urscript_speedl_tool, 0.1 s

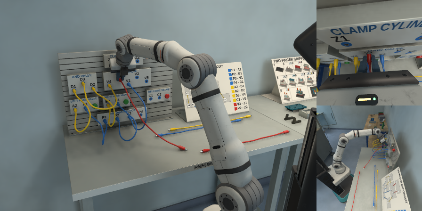R -181 329 1187, -24 78 58, 93 0 37, 12. Base. Camera 606, 0 37 93, 100 0 0

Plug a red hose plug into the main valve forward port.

speedl(in_tool([0.000, 0.000, 0.000, 0.00, 0.00, 0.00]), a=5)
rq_move(255)
set_base([0.000, 0.000, 0.00])
